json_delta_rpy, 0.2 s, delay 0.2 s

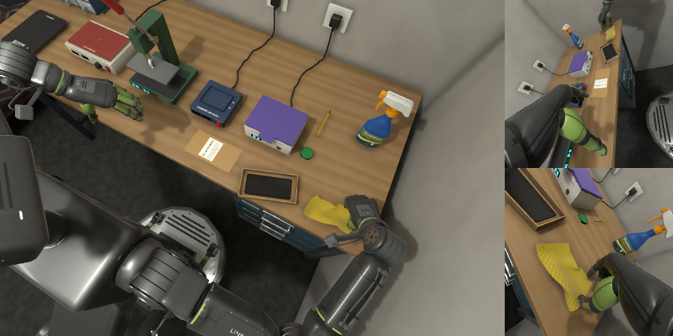R 410 -555 810, 7 -12 -99, 87 50 0, 26, tips 15 18 125, 15 75 125, 6 44 75, -10 40 66, -22 39 60. L 302 127 970, 1 -1 -100, -57 82 -2, 96, tips 15 12 123, 21 -106 124, 4 -106 125, -13 -107 122, -28 -104 102. Camera 143 -374 1545, 33 18 -93, 48 -88 0

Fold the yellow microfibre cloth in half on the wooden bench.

{"right": {"position": {"x": 0.1, "y": 0.2, "z": -7.0}}}
